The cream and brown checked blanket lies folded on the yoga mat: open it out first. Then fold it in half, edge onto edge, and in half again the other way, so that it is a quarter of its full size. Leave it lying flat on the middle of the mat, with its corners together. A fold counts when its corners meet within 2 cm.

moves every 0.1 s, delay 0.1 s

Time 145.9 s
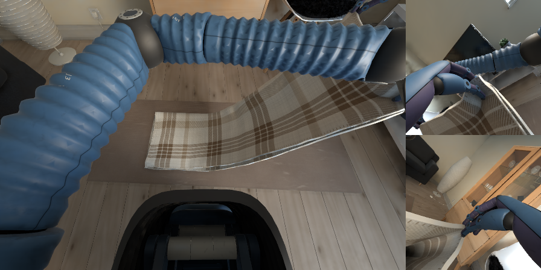C566 R634563394451580535434440545002t515526645i524546645m505540640r489542638e671591261 L634571309557582510420558485008t517470644i524445642m510450647r490455639e466551332

R517440491503500505500 L514443492502500490500e511460497
R516441491504500504500 L514445492502500490500t501462493i497519491e512458495
R514447492503500504500 L512452493501500491500e511468495
R512456494502500504500 L510460494501500493500r500504498e509475495
R508469496502500503500 L507471496501500495500e508479495
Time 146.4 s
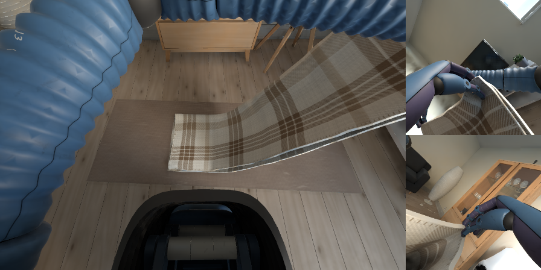C566 R643533390444573539440432542002t515526645i525546645m505540640r489542638e673581266 L643543306569571513430570487007t517469644i524445643m510449647r490455639e471528330

R505477496 L505479496501500496500e507481495
R502487497 L501489497t501462493e503493498
L499495499e503504500
Le504505500
hold
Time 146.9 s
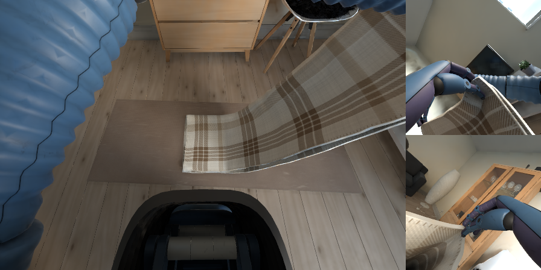C566 R646524389442571540441430541002t515526645i525546645m505540640r489542638e673577268 L645535305573567513434574488007t517469644i524445643m510449647r489455639e472519329

L499496498
hold
hold
hold
hold
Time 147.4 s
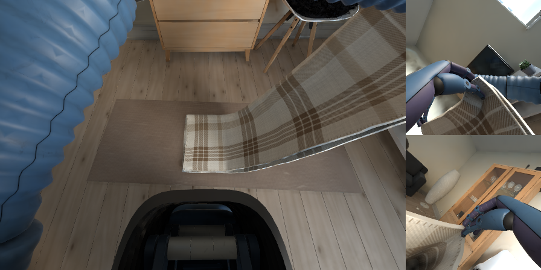C566 R645524389442571540442430541002t515526645i525546645m505540640r489542638e673577268 L645534305573567513434574488007t517469644i524445643m510449647r489455639e472518328

hold
hold
hold
hold
hold
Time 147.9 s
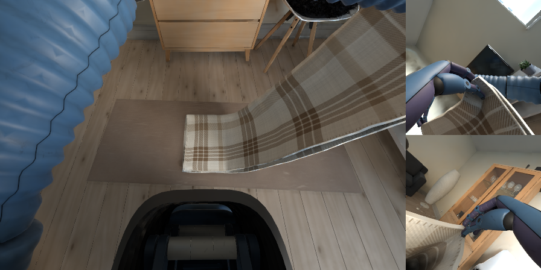C566 R645524389442571540442430541002t515526645i525546645m505540640r489542638e673577268 L645534305573567513434574488007t517469644i524445643m510449647r489455639e472518328

hold
hold
hold
hold
hold
